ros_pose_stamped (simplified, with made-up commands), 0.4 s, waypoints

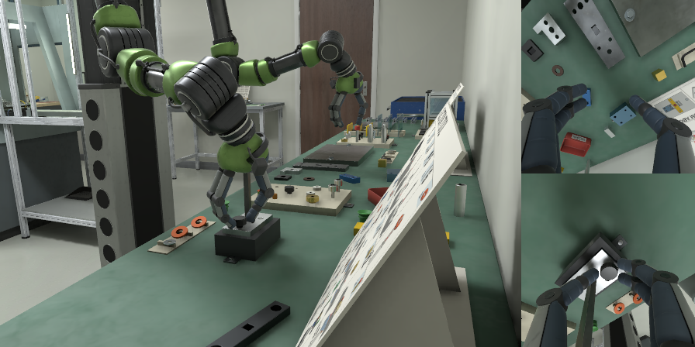R 578 -332 70, -12 1 -99, -48 -88 5, 25, tips 0 -22 144, 12 21 146, -12 21 146. L 501 348 166, 0 0 -100, 50 87 0, 60, tips 0 39 146, 12 -38 146, -12 -38 146. Base. Camera 1011 -900 313, -55 81 -23, 83 56 -3
right_pose: {position: {x: 0.5781, y: -0.3318, z: 0.0704}, orientation: {x: 0.967, y: -0.247, z: -0.058, w: 0.012}}
right_gripper: {position: 0.0255}
right_thumb: {thumb_x: 0.0000, thumb_y: -0.0216, thumb_z: 0.1442}
right_index: {index_x: 0.0115, index_y: 0.0211, index_z: 0.1459}
right_middle: {middle_x: -0.0115, middle_y: 0.0208, middle_z: 0.1458}
left_pose: {position: {x: 0.5008, y: 0.3483, z: 0.1656}, orientation: {x: 0.256, y: 0.967, z: 0.001, w: 0.000}}
left_gripper: {position: 0.0599}
left_thumb: {thumb_x: 0.0000, thumb_y: 0.0393, thumb_z: 0.1457}
left_index: {index_x: 0.0115, index_y: -0.0377, index_z: 0.1464}
left_middle: {middle_x: -0.0115, middle_y: -0.0377, middle_z: 0.1464}
base: {forward: 0.0000, left: 0.0000, turn_left: 0.000}

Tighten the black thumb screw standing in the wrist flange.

right_pose: {position: {x: 0.5792, y: -0.3334, z: 0.0704}, orientation: {x: 0.966, y: -0.250, z: -0.059, w: 0.013}}
right_gripper: {position: 0.0204}
right_thumb: {thumb_x: 0.0000, thumb_y: -0.0185, thumb_z: 0.1450}
right_index: {index_x: 0.0115, index_y: 0.0165, index_z: 0.1464}
right_middle: {middle_x: -0.0115, middle_y: 0.0162, middle_z: 0.1463}
left_pose: {position: {x: 0.5010, y: 0.3490, z: 0.1658}, orientation: {x: 0.257, y: 0.966, z: 0.001, w: -0.001}}
left_gripper: {position: 0.0602}
left_thumb: {thumb_x: 0.0000, thumb_y: 0.0387, thumb_z: 0.1453}
left_index: {index_x: 0.0115, index_y: -0.0380, index_z: 0.1464}
left_middle: {middle_x: -0.0115, middle_y: -0.0380, middle_z: 0.1464}
